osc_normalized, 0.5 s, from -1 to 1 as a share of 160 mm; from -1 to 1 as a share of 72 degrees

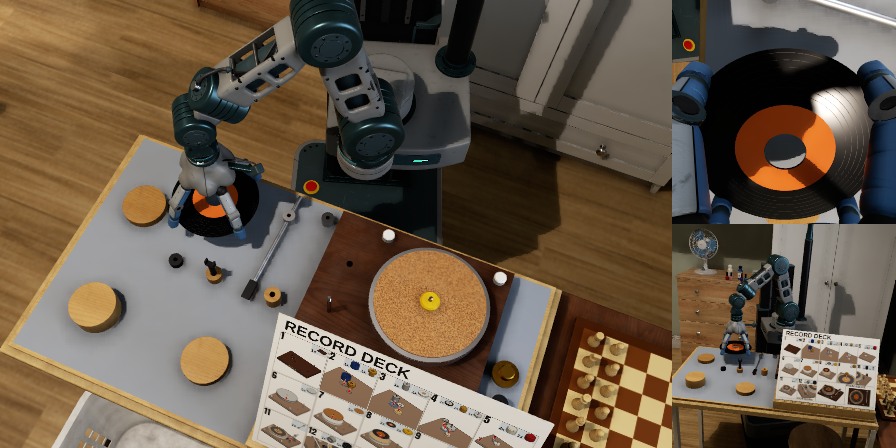R 300 -315 846, 1 -1 -100, 62 -78 1, 160, tips 0 -95 157, 96 0 156, 0 95 157, -94 0 157. Base. Camera 950 -46 2053, -45 -2 -89, -7 100 1

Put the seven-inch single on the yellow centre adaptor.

[0.144, 0.671, 0.098, 0.000, 0.000, 0.000, -0.94, 0.000, 0.000, 0.000, 0.000, 0.000, 0.000, 0.000, 0.000, 0.000, 0.000, 0.000, 0.000, 0.000, 0.000, 0.000]
